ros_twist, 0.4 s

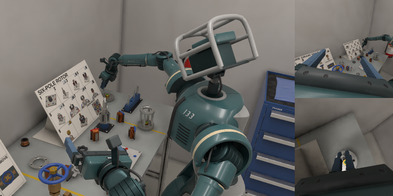R 384 -751 77, 29 -25 -92, -64 -77 1, 11. L 443 272 446, 36 -93 -7, -90 -33 -27, 110. Base. Camera 435 917 948, -17 -86 -49, -99 14 9

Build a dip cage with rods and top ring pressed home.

right_twist: {linear: {x: 0.000, y: 0.000, z: -0.029}, angular: {x: 0.00, y: 0.00, z: 0.00}}
right_gripper: {position: 0.000}
left_twist: {linear: {x: 0.000, y: 0.000, z: 0.000}, angular: {x: 0.00, y: 0.00, z: 0.00}}
left_gripper: {position: 0.110}
cmd_vel: {linear: {x: 0.000, y: 0.000}, angular: {z: 0.000}}
